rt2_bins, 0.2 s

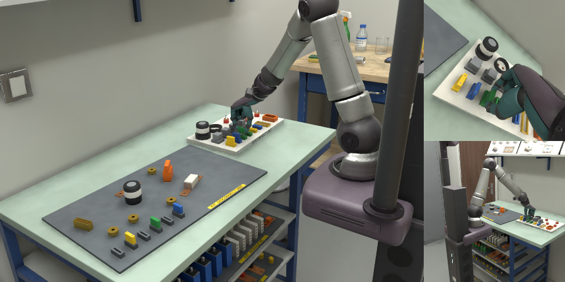R 520 -139 60, 0 0 -100, 100 0 0, 13, tips 16 27 124, 15 65 125, 7 45 63, -10 43 56, -22 42 51. Base. Camera -256 1037 654, 56 -72 -41, -80 -60 -4

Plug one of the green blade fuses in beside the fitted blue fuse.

0 128 128 126 128 128 128 255 130 142 121 131 114 121 128 128 129 128 128 129 129 128 129 128 128 128
